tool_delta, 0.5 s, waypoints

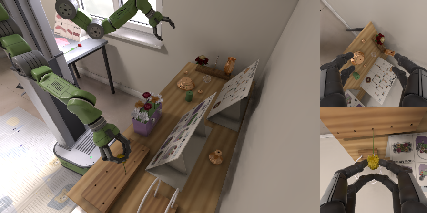R -132 599 328, 49 80 -35, 58 0 82, 20, tips 19 -18 146, 18 18 145, -18 7 141, -18 -5 141. L 50 440 1164, 64 74 18, 71 -67 21, 95, tips 18 56 147, 18 -55 147, -18 -55 147, -18 55 147. Base. Camera 1535, 1 70 71, 100 -2 0

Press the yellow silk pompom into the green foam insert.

R477572418500500502483t500517494i500478492m500491497r500509496 L500500500500500500501t500500500i500499500m500500500r500500500 B500500500
